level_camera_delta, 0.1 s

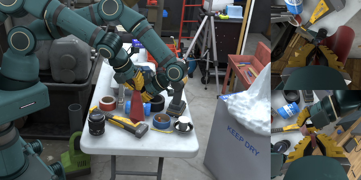R 24 498 880, 48 86 18, 80 -34 -49, 0. L 35 579 938, -70 69 18, -2 23 -97, 0. Camera 772, 2 51 86, 100 -4 0

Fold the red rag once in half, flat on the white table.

R500500500500500500501 L500500500500500500500
